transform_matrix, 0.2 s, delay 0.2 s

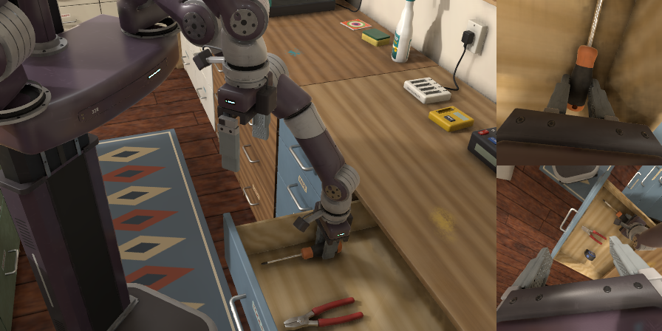R 413 -30 436, 0 0 -100, 0 100 0, 94. L 500 205 27, -10 9 -99, -70 70 13, 32. Camera 733 -622 892, -38 71 -59, 88 47 0
right matrix: -1.000 0.000 -0.002 0.413 0.000 1.000 -0.001 -0.030 0.002 -0.001 -1.000 0.436; gripper: 0.094
left matrix: -0.705 -0.702 -0.097 0.500 -0.709 0.700 0.087 0.205 0.007 0.130 -0.991 0.027; gripper: 0.032

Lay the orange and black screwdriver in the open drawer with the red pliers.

right matrix: -1.000 0.000 -0.001 0.413 0.000 1.000 -0.001 -0.030 0.001 -0.001 -1.000 0.436
left matrix: -0.705 -0.703 -0.091 0.500 -0.709 0.699 0.090 0.204 0.001 0.128 -0.992 0.022; gripper: 0.022
